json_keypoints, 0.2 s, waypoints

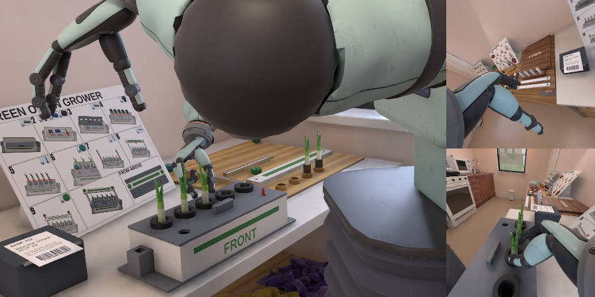R 355 -250 106, -36 53 -77, 83 56 -1, 16, tips 13 20 104, 13 59 106, 6 37 58. L 457 114 334, 0 0 -100, -100 0 0, 81, tips 13 10 103, 18 -89 104, 3 -90 105. Base. Camera 327 679 421, -2 -97 -25, -100 3 -5
{"right": {"points": [398.2, -313.3, 198.5, 339.8, -260.3, 106.3, 369.3, -240.3, 106.0], "thumb": [12.9, 19.9, 104.1], "index": [13.1, 58.6, 105.7], "middle": [5.7, 37.5, 58.0]}, "left": {"points": [457.7, 114.3, 454.5, 407.1, 114.3, 334.6, 507.7, 114.4, 334.4], "thumb": [12.7, 10.3, 103.3], "index": [17.8, -89.0, 104.3], "middle": [3.5, -89.5, 105.2]}, "base": [0.0, 0.0, 0.000]}

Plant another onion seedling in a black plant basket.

{"right": {"points": [398.7, -313.8, 199.2, 340.3, -260.7, 107.0, 369.9, -240.7, 106.7], "thumb": [13.3, 19.6, 104.1], "index": [13.0, 58.9, 105.7], "middle": [4.7, 37.0, 61.0]}, "left": {"points": [457.6, 114.2, 454.5, 407.1, 114.2, 334.6, 507.7, 114.2, 334.5]}}
